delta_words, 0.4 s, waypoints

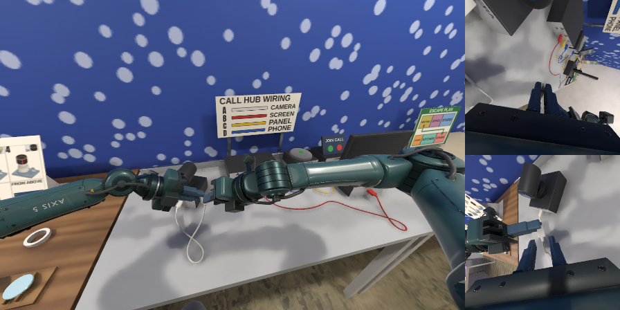R -58 343 307, -66 67 34, 75 57 32, 26. L -104 364 342, 75 57 32, 53 -82 22, 8. Base. Camera 509, 0 53 85, 100 0 0

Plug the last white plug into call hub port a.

R left 25 down 22 away 15 L right 0 close 8 B500500500
